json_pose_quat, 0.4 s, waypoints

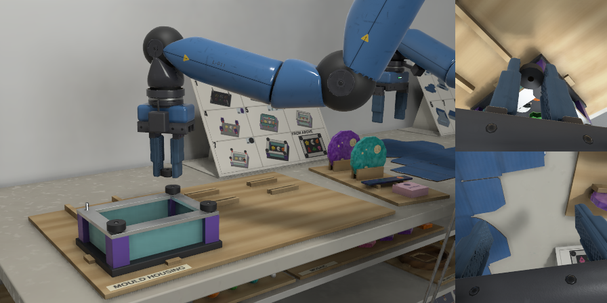R 485 -272 141, 0 0 -100, 0 100 0, 94. L 473 454 107, 0 -1 -100, -82 -58 1, 26. Base. Camera -318 960 345, 76 -62 -21, -63 -77 1
{"right": {"position": [0.485, -0.272, 0.141], "rotation": [0.000, 0.000, -1.000, 0.000], "gripper": 0.094}, "left": {"position": [0.473, 0.454, 0.107], "rotation": [0.004, 0.887, -0.461, 0.002], "gripper": 0.026}, "base": [0.000, 0.000, 0.000]}

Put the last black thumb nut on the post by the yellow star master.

{"left": {"position": [0.459, 0.548, 0.106], "rotation": [0.001, 0.997, -0.073, 0.001], "gripper": 0.001}}
